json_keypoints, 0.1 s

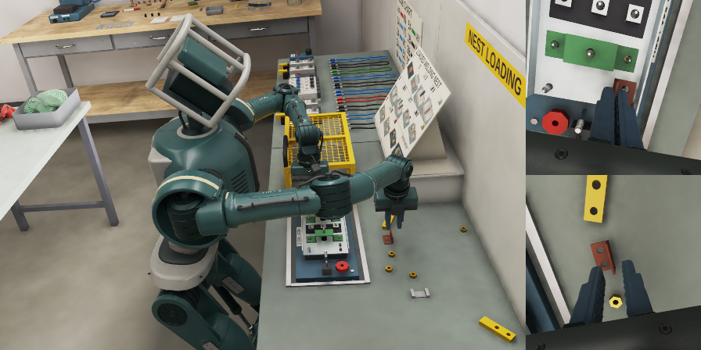R 524 75 64, -1 14 -99, 100 4 0, 20. L 289 172 83, 1 -19 -98, -100 -4 0, 2. Base. Camera 381 -1114 986, -15 84 -52, 99 11 -11
{"right": {"points": [524.5, 58.2, 182.8, 503.7, 74.3, 64.1, 543.6, 76.1, 64.0]}, "left": {"points": [288.6, 194.5, 201.1, 278.3, 171.6, 83.2, 300.2, 172.5, 83.2]}, "base": [0.0, 0.0, 0.000]}

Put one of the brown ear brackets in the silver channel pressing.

{"right": {"points": [524.3, 59.1, 180.8, 503.5, 75.2, 62.0, 543.4, 77.1, 62.0]}, "left": {"points": [288.6, 194.4, 201.2, 279.2, 171.6, 83.4, 299.2, 172.5, 83.3]}, "base": [-0.1, 0.0, 0.000]}
